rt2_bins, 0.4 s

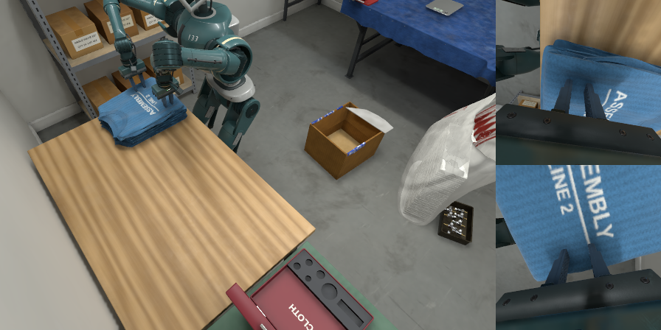R 327 -177 896, -1 14 -99, 100 7 0, 34. L 271 8 896, 2 -14 -99, 100 7 1, 22. Base. Camera 637 1107 1871, -36 -48 -80, -80 60 0

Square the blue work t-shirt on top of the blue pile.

0 128 128 122 128 128 128 176 128 128 122 128 128 128 204 128 128 128
